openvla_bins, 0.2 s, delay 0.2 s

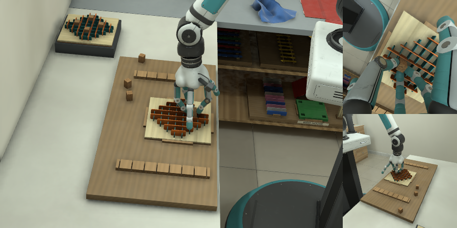R 68 -18 1618, 7 85 53, -89 -19 41, 15, tips 0 -15 147, 100 -32 139, 10 14 147, -8 12 146, -100 -32 139. Camera 1068, 7 -78 -63

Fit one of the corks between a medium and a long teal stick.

130 130 128 134 121 140 0 128 128 128 128 128 128 128 128 128 128 128 128 128 128 128
